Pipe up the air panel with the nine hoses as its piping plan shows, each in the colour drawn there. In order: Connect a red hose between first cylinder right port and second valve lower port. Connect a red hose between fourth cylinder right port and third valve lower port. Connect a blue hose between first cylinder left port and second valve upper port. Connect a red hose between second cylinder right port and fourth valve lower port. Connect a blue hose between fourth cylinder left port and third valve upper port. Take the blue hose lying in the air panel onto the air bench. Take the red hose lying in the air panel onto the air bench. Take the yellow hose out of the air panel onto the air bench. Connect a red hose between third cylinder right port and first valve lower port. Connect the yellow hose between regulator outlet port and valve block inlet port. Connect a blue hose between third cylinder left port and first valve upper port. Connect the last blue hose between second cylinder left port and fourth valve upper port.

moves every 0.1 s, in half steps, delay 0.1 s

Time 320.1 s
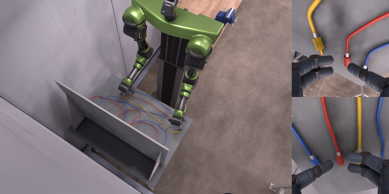C565 R437956474474596505443489418024t500479629i512520630m488520631e487872524 L559956393523596484510514598024t500521629i512480630m488480630e572874462

hold
hold
hold
R501506497500490500500 L501504506500490500500
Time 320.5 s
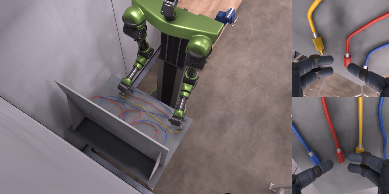C565 R436956475473596506443489418024t500479629i512520630m488520631e487872524 L559956393523596484510514598024t500521629i512480630m488480630e572874462

R501514493502480499500 L501508511502480499500
R501522493504480498500 L503510514502472499500
R502528495 L503512516504472500500
R502526499 L504518512506478499500
